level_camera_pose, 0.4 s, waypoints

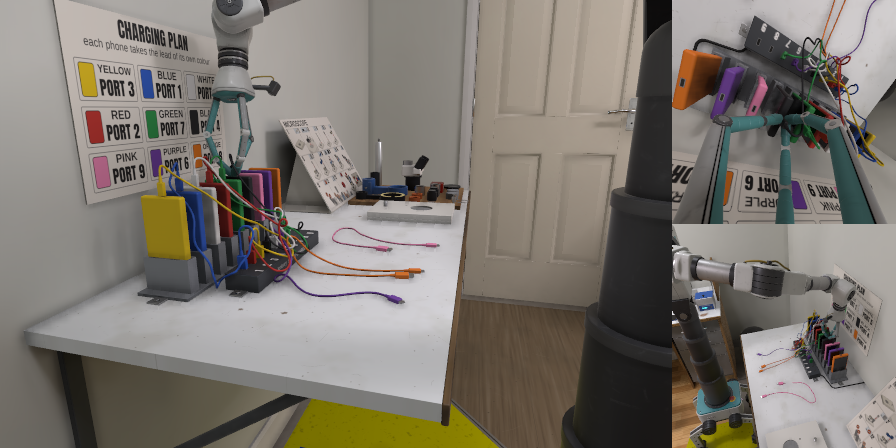R -209 113 882, -2 97 -22, -35 -21 -91, 0, tips 0 -8 195, 3 4 199, -3 5 198. Base. Camera 286, 0 25 97, 100 2 0
R448528470498597478465479409000t500500500i500500500m500500500 B500500500

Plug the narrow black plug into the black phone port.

R448530470499597476468477408067t500532485i455471467m544472468
